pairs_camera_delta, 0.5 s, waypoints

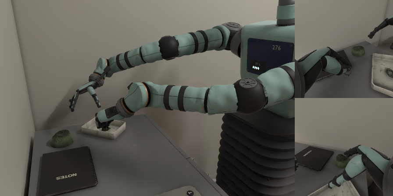R -239 34 910, 19 92 -36, -96 9 -26, 81, tips 13 -11 103, 18 89 104, 4 90 105. L -151 98 800, -26 61 75, 91 -10 39, 0, tips 13 -34 104, 18 -45 105, 5 -38 52. Camera 460, 0 -94 -34

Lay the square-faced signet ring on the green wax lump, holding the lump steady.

R: rotation rx=+0.1 ry=-0.1 rz=+0.7 thumb thumb_x=+0 thumb_y=+0 thumb_z=+0 index index_x=+0 index_y=+0 index_z=+0 | L: position x=-1 y=+1 z=+1 thumb thumb_x=+5 thumb_y=-12 thumb_z=-5 index index_x=-2 index_y=+11 index_z=-5 middle middle_x=+0 middle_y=+0 middle_z=+0
